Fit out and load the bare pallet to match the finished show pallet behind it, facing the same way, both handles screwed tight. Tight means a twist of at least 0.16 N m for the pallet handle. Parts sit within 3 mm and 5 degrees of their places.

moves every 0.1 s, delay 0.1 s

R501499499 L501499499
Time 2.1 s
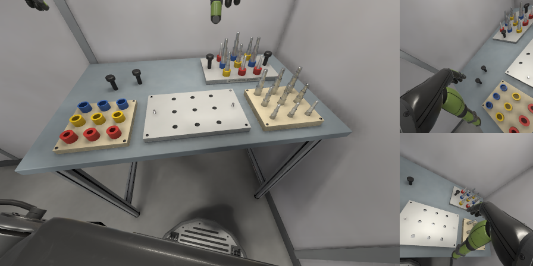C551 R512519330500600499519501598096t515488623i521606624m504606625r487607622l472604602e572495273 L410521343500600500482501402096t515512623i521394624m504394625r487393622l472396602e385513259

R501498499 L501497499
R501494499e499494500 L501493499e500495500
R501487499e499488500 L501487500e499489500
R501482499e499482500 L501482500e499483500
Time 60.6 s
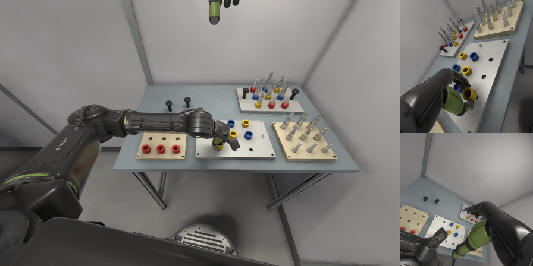C551 R511519330500600499519501598096t515488623i521606624m504606625r487607622l472604602e572495273 L522626335500600501439501421027t516475624i523432625m507434625r490457556l478458550e429579317

hold
hold
L500500499
L500500498
L499501498
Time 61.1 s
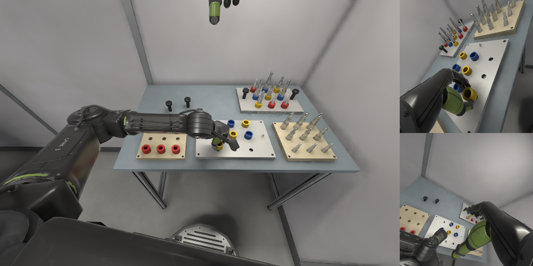C551 R511519330500600499519501598096t515488623i521606624m504606625r487607622l472604602e572495273 L521626335501600501439501421027t516475624i523432625m507434625r490457556l478458550e429580317

L500503499
L500505499
L501505499
L501504499
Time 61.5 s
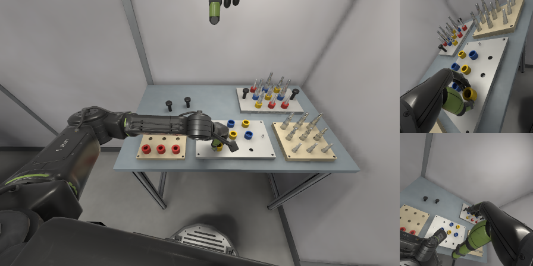C551 R511519330500600499519501598096t515488623i521606624m504606625r487607622l472604602e572495273 L521629335500600501439501421027t516475624i523432625m507434625r490457556l478458550e429581316

L500505498
L500504499
L500504499
L500503499
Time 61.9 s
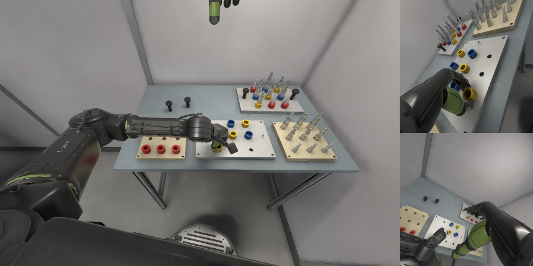C551 R511519330500600499519501598096t515488623i521606624m504606625r487607622l472604602e572495273 L521631335501600501439501421027t516475624i523432625m507434625r490457556l478458550e429582316

L500501499
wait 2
Lt500493499i500503500m499504499
L500498499t500501500i500501500m500501500
L500495499t500502500i500498500m500498500
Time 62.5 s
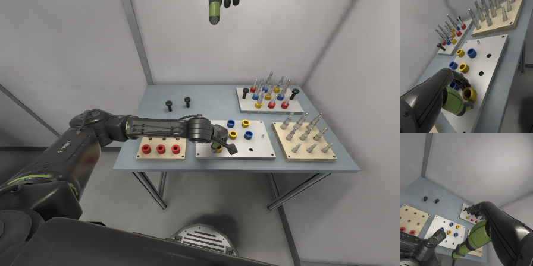C551 R511519330500600499519501598096t515488623i521606624m504606625r487607622l472604602e571495273 L521631335501600501439501421028t516476624i524431625m506433625r490457556l478458550e429582316

L500491499t500504500i500496500m501496500
L499483499t500510500i500489500m500487500r500501502l500501501
L496477498t500510500i500489500m500487500r500503503l501502505
L485480498500499501500t500507500i500493500m500491500r500502506l500502504e486485501
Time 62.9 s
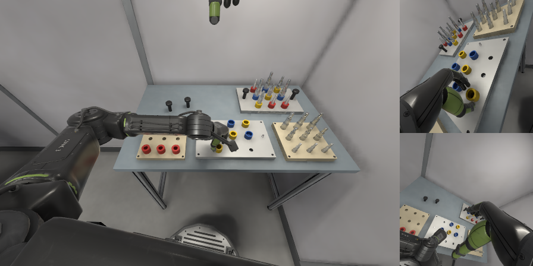C551 R511519330500600499519501598096t515488623i521606624m504606625r487607622l472604602e572495273 L520625335501600501439501421047t515484624i524422625m507422626r490459557l478459552e428579316

L472487499500498501500m500497500r500501504l501502506
L459494498500497500500r500500503
L449497498500497500500r500500502l501500504
L446499498500497500500r500500502l500500502
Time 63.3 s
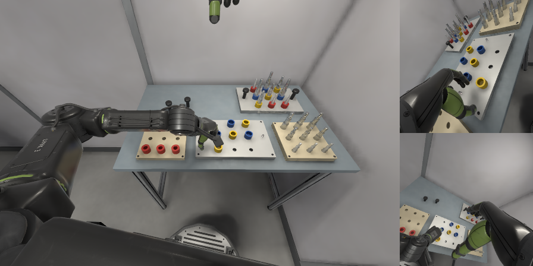C551 R511519330500600499519501598096t515488623i521606624m504606625r487607622l472604602e571495273 L504621334500600501442501419052t515487624i524420625m507419626r490460562l479461558e412575311

L446500498500497500500r500500502l500500502
L450502498r500500502e456488467
L457504498500498500500r500500502e464487469
L470509498r500500502
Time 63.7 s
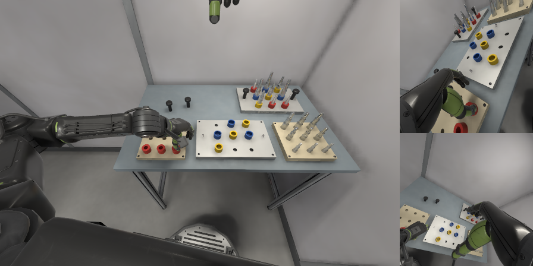C551 R511519330500600499519501598096t515488623i521606624m504606625r487607622l472604602e572495273 L480623334501600502445502416053t515487624i524420625m507419626r490460565l478461560e393571297

L483512499
L494509500
L499503500
hold
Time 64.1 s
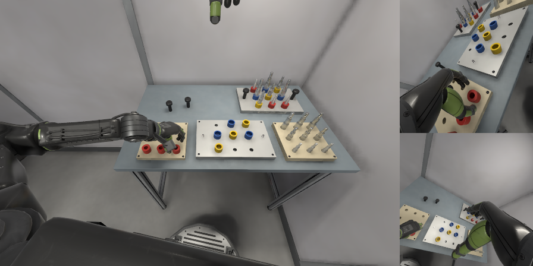C551 R511519330500600499519501598096t515488623i521606624m504606625r487607622l472604602e572495273 L477626334501600501445502416053t515487624i524420625m507419626r490460566l478461560e390571293

L501499498
hold
hold
hold
hold
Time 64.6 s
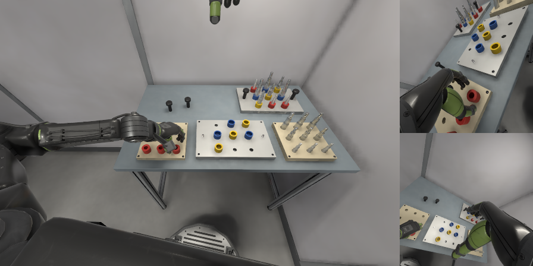C551 R511519330500600499519501598096t515488623i521606624m504606625r487607622l472604602e572495273 L477627334501600501445501416053t515487624i524420625m507419626r490460566l478461560e390571293

hold
L502499499
hold
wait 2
L501504499t500495500i500505500m500506500
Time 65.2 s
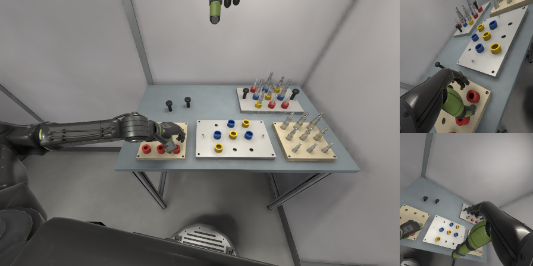C551 R511519330500600499519501598096t515488623i521606624m504606625r487607622l472604602e572495273 L478627334501600501445501416053t515487624i524420625m507419626r490460566l478461560e390571294

L501509499
L500511499i500505500
L500509499t499496500i500505500m500506500
L501506498t499496500i500505500m500506500
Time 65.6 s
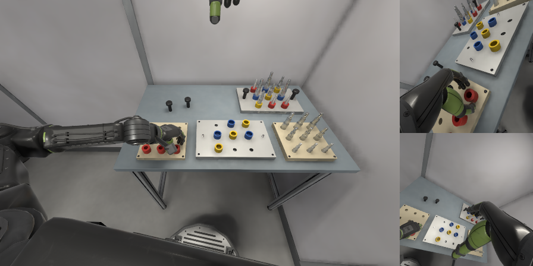C551 R511519330500600499519501598096t515488623i521606624m504606625r487607622l472604602e572495273 L477631334501600501445501416041t515482624i524426625m507426626r490460566l478461560e390573293

L501502499i500505500m500506500
L501500499t500496500i500505500m500506500
Lt500496500i500505500m500506500
Lt500496500i500505500m500506500
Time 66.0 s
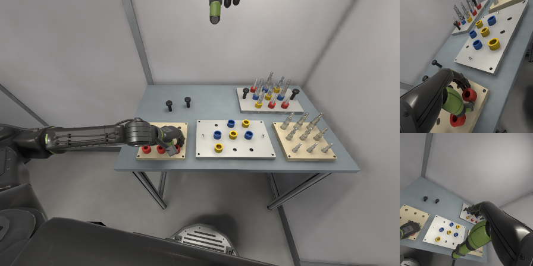C551 R511519330500600499519501598096t515488623i521606624m504606625r487607622l472604602e572495273 L478632334501600501445502416031t515478624i524432625m507433626r490460566l478461560e390574293

Lt500501500i500505500m500501499
L500496499t500497500i500501500m499503499
L500492499t501491498i499503499m499505498r500500499l501500499
L501482499t501485497i499504499m499507498r500500497l501500497
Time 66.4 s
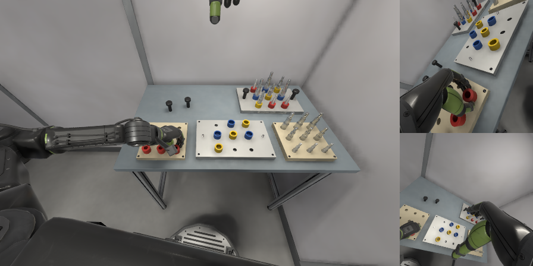C551 R511519330500600499519501598096t515488623i521606624m504606625r487607622l472604602e572495273 L477630334501600501445501416028t515478624i524434625m506435626r490460566l479461559e390573293

L504473499t501488498m500505498
L511470499i500505499m500506498r500500497
L521473499r500500497l501500497
L534481499499501501500
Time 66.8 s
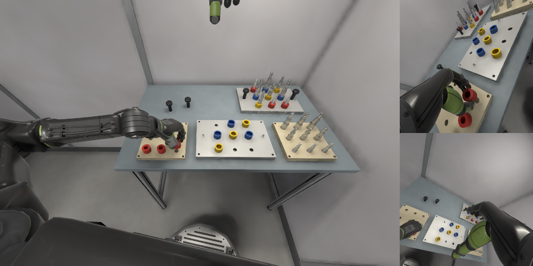C551 R511519330500600499519501598096t515488623i521606624m504606625r487607622l472604602e572495273 L482619334501600502445502416028t515477625i524434626m506435626r490460562l479461556e393570298

L544490500499502501500r500500497e536504533
L550495500500503500500r500500497l500500498e543504533
L551498499501503500500e546506529
L552499499501503500500e549506526
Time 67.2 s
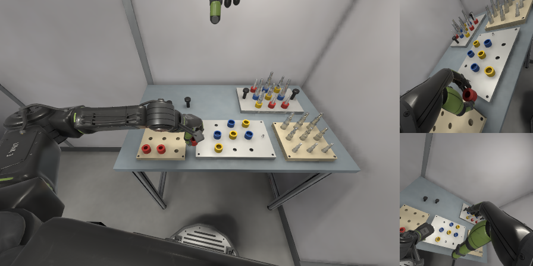C551 R511519330500600499519501598096t515488623i521606624m504606625r487607622l472604602e572495273 L502617334500600501442501418028t515477625i524434626m506435626r490461559l479461553e411572311

L552499499500504500500i499505498r500499498l500499498
L552499499500504500500t500488497i499506498
L552498499501504499500t500487497m500507498
L552498499501503499500t500485496i499507498m500508497r499499499l500499499
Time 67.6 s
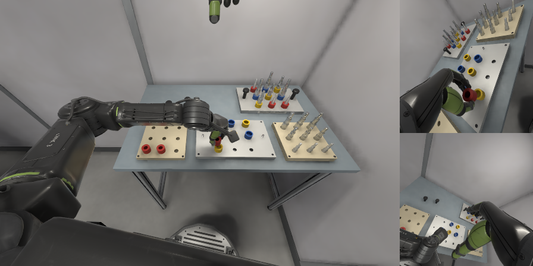C551 R511519330500600499519501598096t515488623i521606624m504606625r487607622l472604602e571495273 L525617334500600501438501422027t515477624i524434625m506435626r491460557l479460552e433574319

L551499499500503500500t501484496r499498499e550500507
L551501500500503500500e548498504
L549503500l500499500e546500500
L543510499501502499500r500499499e540504497
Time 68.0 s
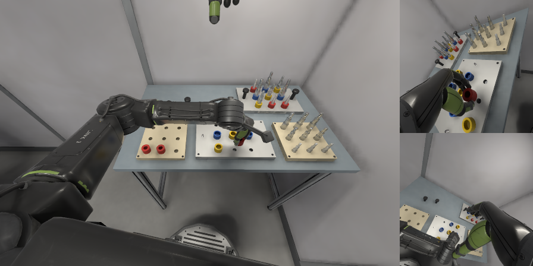C551 R511519330500600499519501598096t515488623i521606624m504606625r487607622l472604602e571495273 L549619335500600501434500424027t515477624i524434625m506435626r490458556l478459551e454575321

L534516499
L520517499
L508514499
L501509500
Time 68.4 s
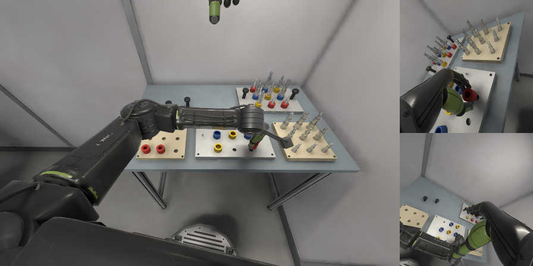C551 R511519330500600499519501598096t515488623i521606624m504606625r487607622l472604602e571495273 L557625335500600501434501425027t515477624i524434625m506435626r490457556l478458551e463578319

L499504500
L499500499
hold
hold
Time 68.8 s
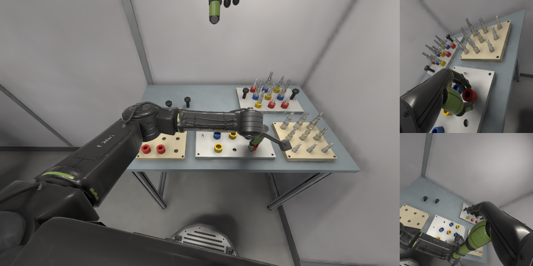C551 R511519330500600499519501598096t515488623i521606624m504606625r487607622l472604602e571495273 L557626335500600501434501425027t515477624i524434625m506435626r490457556l478458551e463578319

hold
hold
hold
L498499500
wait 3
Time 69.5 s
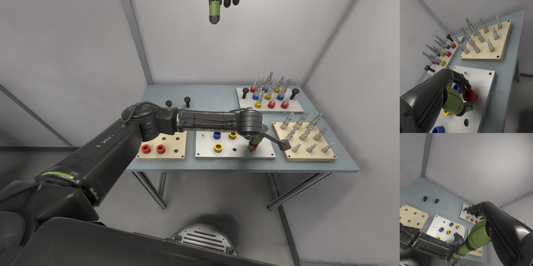C551 R511519330500600499519501598096t515488623i521606624m504606625r487607622l472604602e571495273 L556626335500600501434501425027t515477624i524434625m506435626r490457556l478458551e463578319

hold
L500501499
L500503499
L500504499
L500504499
L500504499
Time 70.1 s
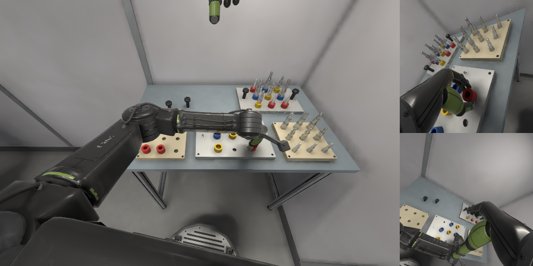C551 R511519330500600499519501598096t515488623i521606624m504606625r487607622l472604602e571495273 L556628335500600501434501425027t515477624i524434625m506435626r490457556l478458551e463580318

L500504499
L500503499
L499503499
L499504499
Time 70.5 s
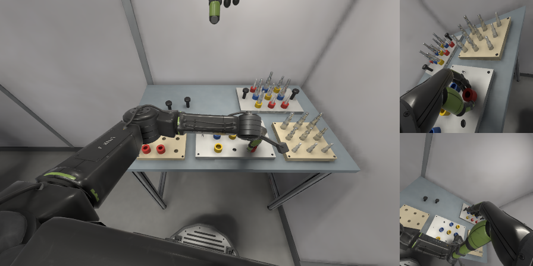C551 R511519330500600499519501598096t515488623i521606624m504606625r487607622l472604602e571495273 L557630335500600501434501425027t515477624i524434625m506435626r490457556l478458551e463581318

L499503499
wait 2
Lt501492499i499504499m500504499
L500498499t500501500i500501500m500501500
L500496499t500502500i500498500m500498500
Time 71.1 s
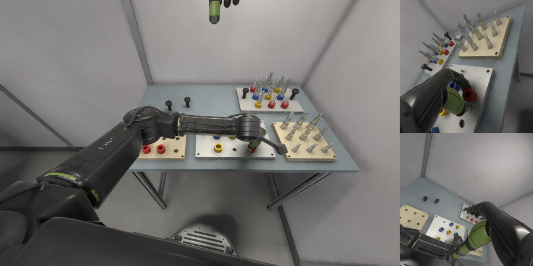C551 R511519330500600499519501598096t515488623i521606624m504606625r487607622l472604602e571495273 L557631335500600501434501425028t515477624i524434625m506435626r490457556l478458551e463581318

L499492499t500504500i500496500m500496500
L498484499t500509500i500488500m500486500r500501502l500501501
L496478499t500511500i500487500m500485499r500502506l500500503
L488480499t500506500m500490499r500501505l500501503
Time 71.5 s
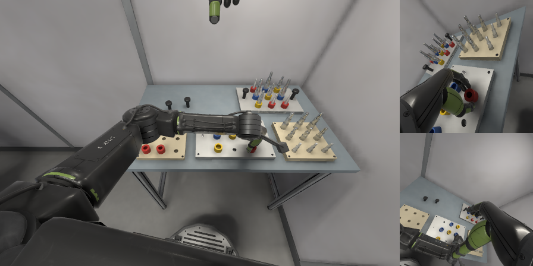C551 R511519330500600499519501598096t515488623i521606624m504606625r487607622l472604602e571495273 L556626335500600501434501425043t515484625i524426625m506426626r490458557l478459552e462579319

L477486499500499500500r500501503l501502506
L464492499t500499500r500500502e466493505
L454496499500499500500r500500502l500500503e456495503
L449499499500498501500r500500502l500500502
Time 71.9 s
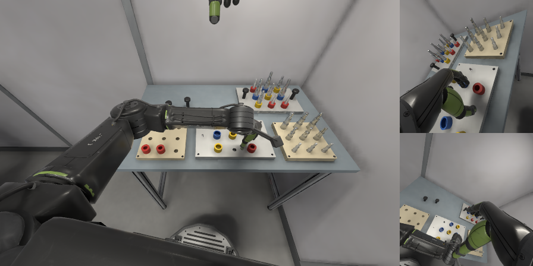C551 R511519330500600499519501598096t515488623i521606624m504606625r487607622l472604602e571495273 L544621335501600502435502424053t514488624i524419625m506419625r490459562l479461557e448576321

L448500498499497501500r500500502
L449499498499497500500r500500502
L449499499500497500500r500500502l501500501
L448499499500497501500r500500502e451493486
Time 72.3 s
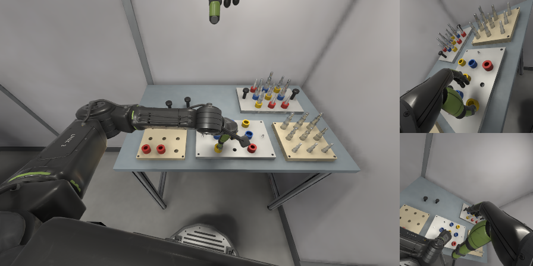C551 R511519330500600499519501598096t515488623i521606624m504606625r487607622l472604602e572495273 L522621334501600501438501422053t514487624i524419625m506419625r490459564l478461559e427577317

L449499498500497501500
L449499499500496500500
L449500499499496500500
L449499499499497501500
